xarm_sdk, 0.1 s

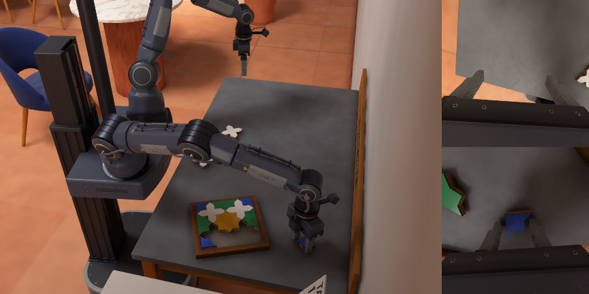R 646 -392 17, 0 0 -100, 55 -83 0, 48. L 424 417 163, 1 1 -100, 6 -100 -1, 110. Base. Camera 530 -1277 1044, -10 79 -61, 99 10 -3
right.set_servo_cartesian([645.9, -391.9, 16.9, -179.9, 0.1, 33.7])
right.set_gripper_position(370)
left.set_servo_cartesian([423.5, 416.9, 163.1, -179.7, -0.4, 3.7])
left.set_gripper_position(848)
base.move(0.0, 0.0, 0.0)

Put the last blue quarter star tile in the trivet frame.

right.set_servo_cartesian([646.1, -391.6, 17.0, -180.0, 0.1, 33.7])
right.set_gripper_position(160)
left.set_servo_cartesian([423.6, 416.8, 163.1, -179.7, -0.4, 3.7])
left.set_gripper_position(844)
